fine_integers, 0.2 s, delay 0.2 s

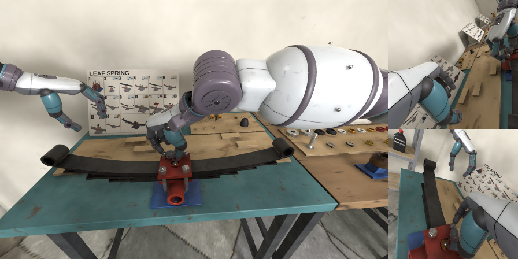R 605 51 106, 4 5 -100, 66 75 7, 4, tips 23 40 133, 27 74 135, 9 54 82. L 718 298 170, 17 -20 -97, -63 73 -26, 57, tips 21 -19 153, 30 -97 155, 6 -96 155. Base. Head -4 31. Camera 272 -6 386, 85 -6 -52, -7 -100 0
60466,5141,10619,10993,29176,1002,372,2329,4016,13283,2685,7414,13515,916,5441,8234,71811,29833,16963,-10520,28374,-3781,5698,2132,-1903,15286,2987,-9672,15477,584,-9610,15472,0,0,0,-695,5418

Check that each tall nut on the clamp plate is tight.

60471,5067,10375,11043,29179,989,1349,2375,3419,13282,2570,8255,13514,915,5439,8645,71845,29801,16947,-10520,28377,-3775,5667,2129,-1928,15284,2984,-9662,15476,583,-9604,15473,-3,6,0,-691,5419
